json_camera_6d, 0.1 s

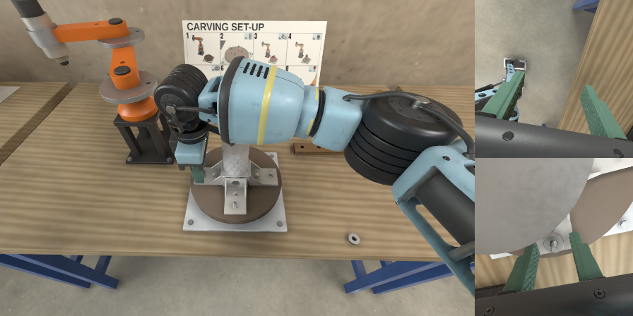R -88 30 495, 0 65 76, -2 76 -65, 38. L -480 130 236, -1 64 77, 2 -77 64, 68. Base. Head 0 50. Camera 471, 0 -64 -77
{"right": {"position": [-0.088, 0.030, 0.495], "rotation": [1.000, 0.016, -0.012, -0.020, 0.764, -0.645], "gripper": 0.038}, "left": {"position": [-0.480, 0.130, 0.236], "rotation": [-1.000, -0.016, 0.005, 0.015, -0.770, 0.638], "gripper": 0.068}, "base": [0.000, 0.000, 0.000], "head": [-0.001, 0.873]}

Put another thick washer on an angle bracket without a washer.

{"right": {"position": [-0.081, 0.021, 0.466], "rotation": [1.000, -0.014, 0.014, 0.019, 0.764, -0.645], "gripper": 0.038}, "left": {"position": [-0.480, 0.130, 0.236], "rotation": [-1.000, -0.016, 0.005, 0.015, -0.770, 0.638], "gripper": 0.068}, "base": [0.000, 0.000, 0.000], "head": [0.001, 0.873]}
